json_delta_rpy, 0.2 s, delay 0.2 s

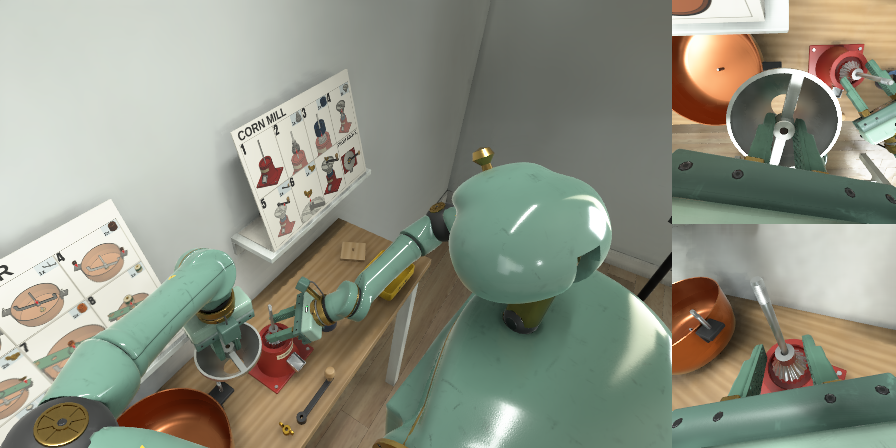R 500 19 141, 66 56 -50, 65 -76 0, 44. L 452 162 282, 1 0 -100, -14 -99 0, 22. Base. Camera 32 344 954, 49 -57 -66, -76 -65 0

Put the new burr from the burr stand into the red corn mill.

{"right": {"position": {"x": -6.3, "y": -6.1, "z": 6.2}}, "left": {"grip": 0.00}}
